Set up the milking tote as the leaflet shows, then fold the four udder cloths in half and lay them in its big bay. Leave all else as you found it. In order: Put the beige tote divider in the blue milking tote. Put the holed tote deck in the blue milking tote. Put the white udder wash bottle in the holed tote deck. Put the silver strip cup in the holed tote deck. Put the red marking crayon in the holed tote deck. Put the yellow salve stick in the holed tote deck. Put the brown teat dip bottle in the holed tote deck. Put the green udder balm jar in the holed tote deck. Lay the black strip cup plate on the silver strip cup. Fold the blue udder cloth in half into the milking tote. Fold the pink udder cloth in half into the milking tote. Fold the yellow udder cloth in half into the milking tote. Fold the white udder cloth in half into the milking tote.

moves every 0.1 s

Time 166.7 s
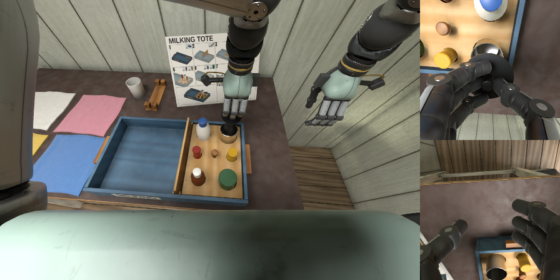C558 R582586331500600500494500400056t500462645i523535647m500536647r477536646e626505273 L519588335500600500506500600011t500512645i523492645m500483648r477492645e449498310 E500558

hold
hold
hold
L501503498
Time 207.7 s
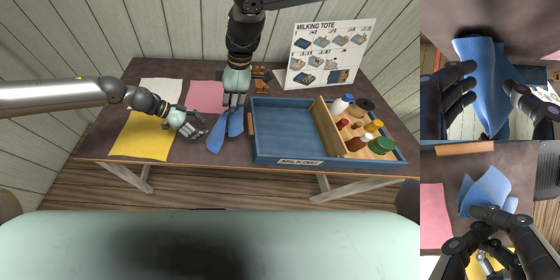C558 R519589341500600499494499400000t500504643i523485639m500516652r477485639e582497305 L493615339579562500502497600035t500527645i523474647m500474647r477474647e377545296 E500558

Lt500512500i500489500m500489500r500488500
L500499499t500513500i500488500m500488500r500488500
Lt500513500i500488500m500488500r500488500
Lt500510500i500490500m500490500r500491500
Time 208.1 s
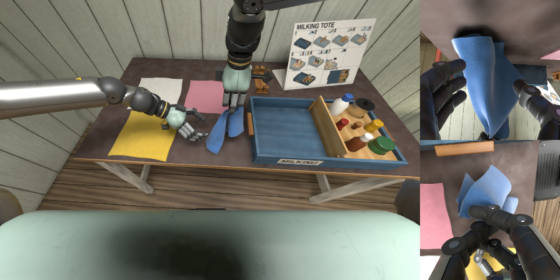C558 R519589341500600499494499400000t500504643i523485639m500516652r477485639e582497305 L493615339579561500502497600062t500540645i523460647m500460647r477460647e377545296 E500558

hold
hold
L503501498
L506503496
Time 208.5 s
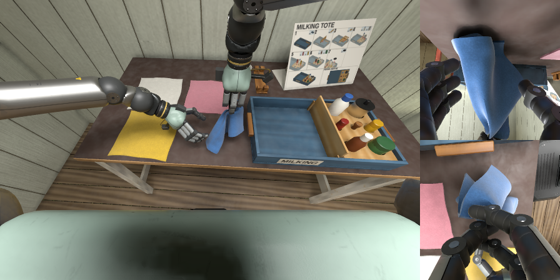C558 R519589341500600499494499400000t500504643i523485639m500516652r477485639e582497305 L493615339579561500502497600074t500546645i523455647m500455647r477455647e377545296 E500558

L509505493
L511506491
L512507490
L512508490i500501500m500501500
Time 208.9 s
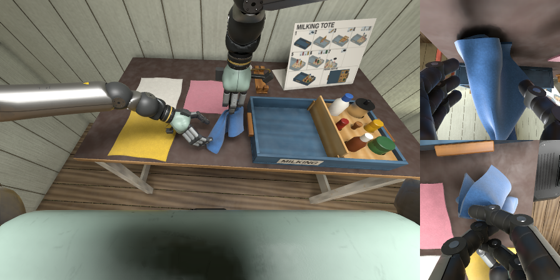C558 R519589341500600499494499400000t500505643i523485639m500516652r477485639e582497305 L498618335579561500502497600074t500546645i523454647m500454647r477455647e379547298 E500558

L512508491
L512508494t500499500r500501500
L511507497t500498500
L510507498t500492500i500503500m500504500r500504500
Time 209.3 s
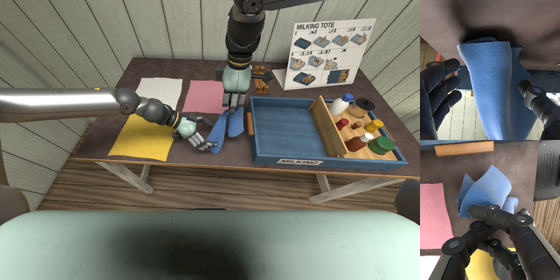C558 R519589341500600499494499400000t500504643i523485639m500516652r477485639e582497305 L502622333579561500502497600073t500546645i523455647m500455647r477456647e382549301 E500558

L508506498t500500499i500500499m500500499r500500499
L506503499t500492499i500505499m500505499r500505499
L503501499t500502500i500501500m500500499r500499500
L501500499m500500501r500499500
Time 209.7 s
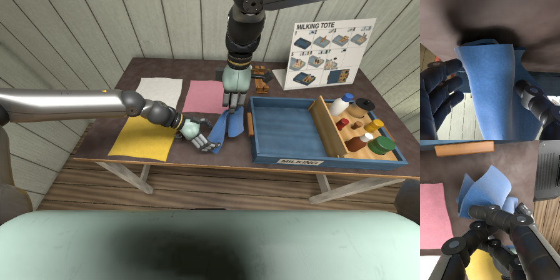C558 R519589341500600499494499400000t500504643i523485639m500516652r477485639e582497305 L505624333579561500502497600065t500541645i523458646m500458646r477459646e384551303 E500558

hold
Lm500499500
Lt500498500i500502500m500502500r500502500
Lt500499500i500501500m500501500r500501500
Lt500495499i500502500m500502500r500503500
Lt500498500i500502500m500503500r500503500
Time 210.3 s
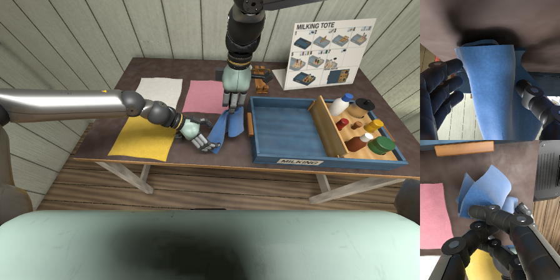C558 R519589341500600499494499400000t500504643i523485639m500516652r477485639e582497305 L505624333579561500502497600065t500541645i523459647m500458647r477459646e384551303 E500558

Lt500497500m500502500r500502500
Lt500501500
Lt500499500i500502500m500501500r500502500
Li500501500r500500501
Lt500496500i500502500m500502500r500502500
Lt500492499i500503500m500504500r500503500
Lt500490499i500505500m500505500r500505500
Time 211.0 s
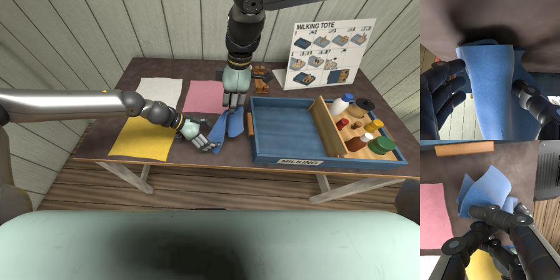C558 R519589341500600499494499400000t500505643i523485639m500516652r477485639e582497305 L505624333579561500502497600056t500536645i523462647m500462647r477462647e384551303 E500558

Lt500491499i500505500m500505500r500506500
Lt500492499i500506499m500506499r500506499
Lt500493499i500506499m500506499r500506499
Lt500493499i500506499m500506499r500506499
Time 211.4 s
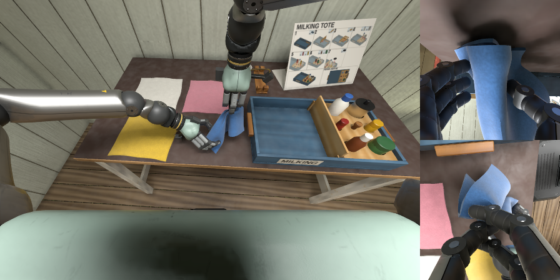C558 R519589341500600499494499400000t500504643i523485639m500516652r477485639e582497305 L505624333579561500502497600041t500527644i523469646m500469646r477469646e384551303 E500558

Lt500494499i500505500m500505500r500505500
Li500505500m500505500r500505500
Lt500495500i500505500m500504500r500504500
Li500504500m500504500r500504500
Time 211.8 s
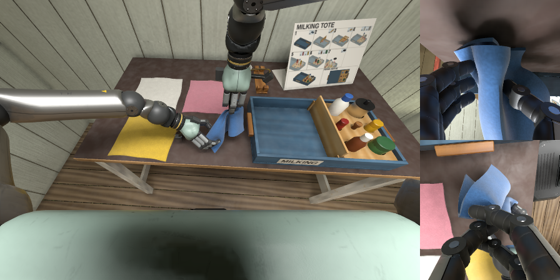C558 R519589341500600499494499400000t500504643i523485639m500516652r477485639e582497305 L505624333579561500502497600030t500522643i523474646m500474646r477474646e384551303 E500558

Lt500496500i500504500m500504500r500504500
Lt500496500i500503500m500504500r500504500
Lt500496500i500504500m500504500r500504500
Lt500496500m500504500r500504500
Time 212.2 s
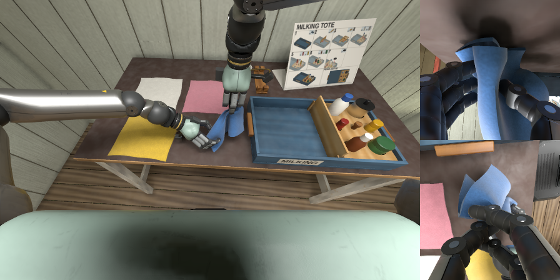C558 R519589341500600499494499400000t500505643i523485639m500516652r477485639e582497305 L505624333579561500502497600021t500518643i523478646m500479646r477479646e384551303 E500558

Lt500496500i500504500
Li500504500m500503500r500503500
Lt500496499m500503500r500503500
Lt500496499i500503500m500504500r500504500
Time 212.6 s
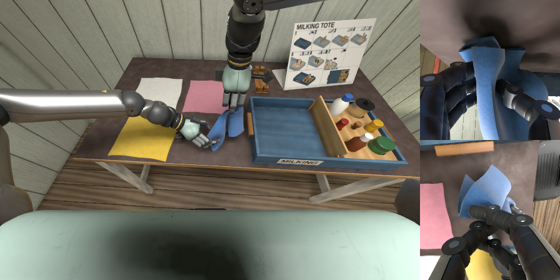C558 R519589341500600499494499400000t500504643i523485639m500516652r477485639e582497305 L505624333579561500502497600014t500514643i523482646m500482646r477482646e384551303 E500558

Li500503499
Lt500497499m500503499r500503499
Lt500497500i500503500r500503500
Lm500502500
Lt500498500i500502500m500502500
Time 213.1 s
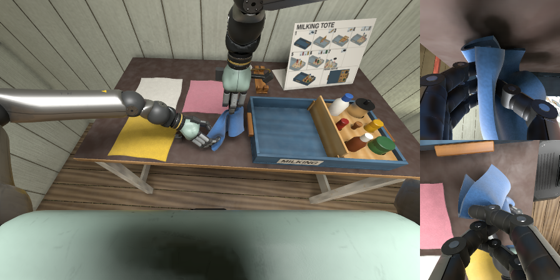C558 R519589341500600499494499400000t500504643i523485639m500516652r477485639e582497305 L505624333579561500502497600007t500511642i523486646m500485645r477486646e384551303 E500558

Lt500498500i500502500m500503500r500502500
Lt500497500i500502500
Li500502500m500503500r500502500
Lt500497499i500502499
Lt500496499i500503500m500504500r500502500
Lm500504499
Li500502500r500502500
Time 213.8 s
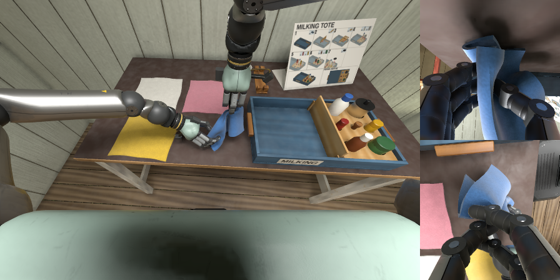C558 R519589341500600499494499400000t500504643i523485639m500516652r477485639e582497305 L505624333579561500502497600004t500509643i523490646m500487646r477489646e384551303 E500558

Lt500496498m500505498r500502499
Li500502499r500502499
hold
Lm500505499
Li500501500
L500499499500500501500
L498497500500500503500
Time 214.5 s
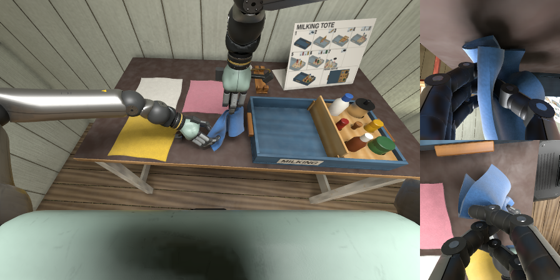C558 R519589341500600499494499400000t500505643i523485639m500516652r477485639e582497305 L504624333578562500502497600004t500509643i523491645m500487647r477491645e384551303 E500558

L495495501500500505500e503487503
L492492502500501508500
L489491502500501511500
L487489503501500512500
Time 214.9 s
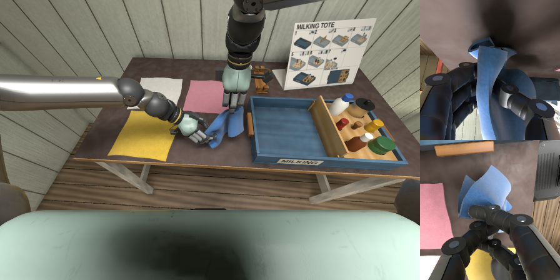C558 R519589341500600499494499400000t500504643i523485639m500516652r477485639e582497305 L500621334570572499503498600004t500509643i523491645m500487647r477491645e385544304 E500558

L487489504501500513500
L488488504500500513500
L489487504500500513500
L490487504500500514500
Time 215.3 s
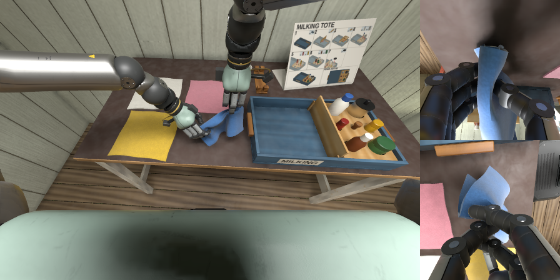C558 R519589341500600499494499400000t500504643i523485639m500516652r477485639e582497305 L494616336555583500504497600004t500509643i523491645m500487647r477491645e389534306 E500558

L491487503500501514500
L491485503500501513500
L492485503500500513500
L493484504500500513500
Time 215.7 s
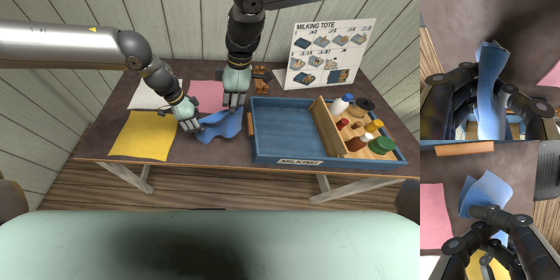C558 R519589341500600499494499400000t500505643i523485639m500516652r477485639e582497305 L490611338538593500505498600004t500509643i523491645m500487647r477491645e396524308 E500558

L493483504500501513500e525472505
L494483504501501514500
L495484503501500514500
L495484502500500512500
